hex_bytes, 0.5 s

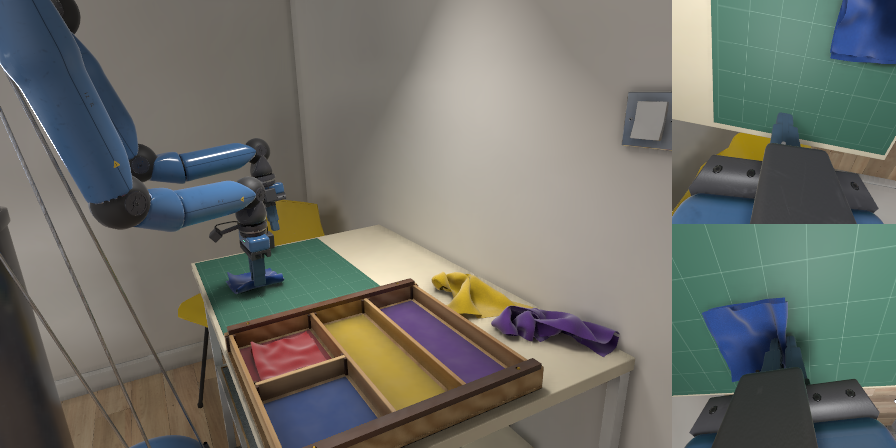R -224 463 1037, -2 100 4, 46 5 -89, 10. L -208 405 1278, 14 98 -11, -91 8 -40, 0. Base. Camera 1286, -2 31 95, 100 7 0

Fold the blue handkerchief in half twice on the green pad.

7F97A86967E580B800F19800800800800800800FFF800800800
